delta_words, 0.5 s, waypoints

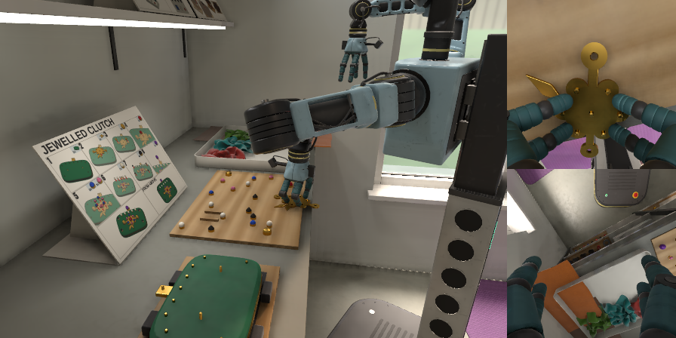R 363 149 1308, 0 100 0, -62 0 -78, 112, tips 19 -66 131, 19 66 131, -19 66 131, -19 -66 131. L 127 468 929, -1 100 0, 47 0 88, 38, tips 19 28 113, 19 -26 112, -19 -28 113, -19 27 112. Base. Camera 476, 0 36 93, 100 0 0

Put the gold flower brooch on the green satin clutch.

R right 0 tipaway 0 L right 7 down 1 away 7 ccw 16 close 15t500498499i500506498m500506498r500495498 B500500500
